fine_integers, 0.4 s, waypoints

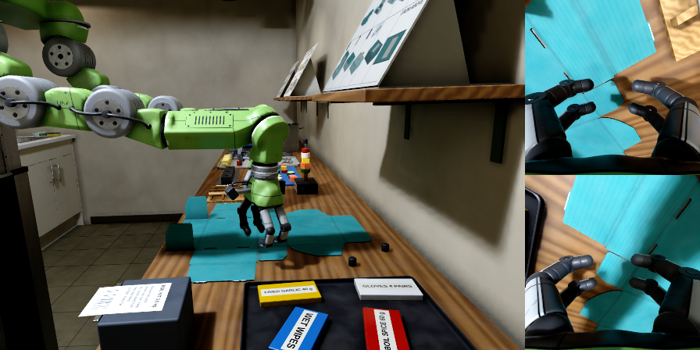R 645 -167 49, -7 5 -100, -51 86 8, 47, tips 18 -32 131, 18 31 131, -18 31 130, -18 -31 131. L 643 199 48, -7 -6 -100, 50 86 -9, 48, tips 18 32 131, 18 -32 131, -18 -32 131, -18 32 131. Base. Camera 650 -911 361, 0 98 -21, 100 -1 -3
64525,-16737,4908,8171,-29745,-1091,4720,1842,-3174,13062,1842,3146,13056,-1842,3134,13046,-1842,-3146,13060,64290,19903,4813,-8058,-29747,1123,4775,1843,3201,13080,1842,-3174,13069,-1842,-3152,13065,-1842,3160,13061,0,0,0

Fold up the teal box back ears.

64734,-16764,4661,7978,-29808,-1233,4710,1842,-3191,13061,1842,3160,13047,-1842,3148,13037,-1842,-3159,13050,64401,19897,4750,-7840,-29791,1214,4701,1843,3176,13046,1842,-3188,13060,-1842,-3191,13056,-1842,3174,13052,11,-42,6
